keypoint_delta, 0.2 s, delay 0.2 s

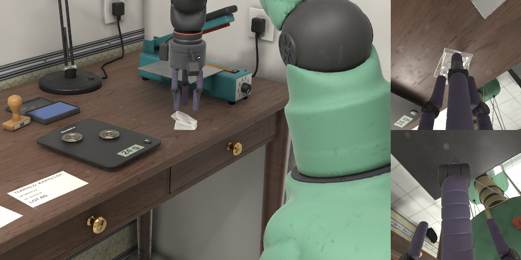R 506 404 1058, 0 100 0, 79 0 -61, 102. L -7 516 1400, 0 100 0, 80 0 59, 35. Camera 1328, 1 38 92, 100 -3 0

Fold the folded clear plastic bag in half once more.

R500500500500500500500500500 L498485486494501514507501488
